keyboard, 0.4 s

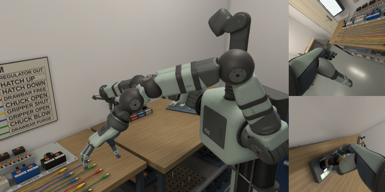R -208 630 1413, 1 100 -1, 41 1 91, 29, tips 13 17 105, 20 58 105, 5 60 105, -8 36 47. L -137 424 613, 0 100 0, 94 0 33, 81, tips 13 10 103, 18 -89 104, 3 -89 105, -11 -90 102. Base. Camera 1579, -1 35 94, 100 3 0

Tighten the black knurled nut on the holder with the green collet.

R> f1 s1 e9 thumb -1 -5 0 index 1 4 1 middle 0 2 2 ring 0 0 -1
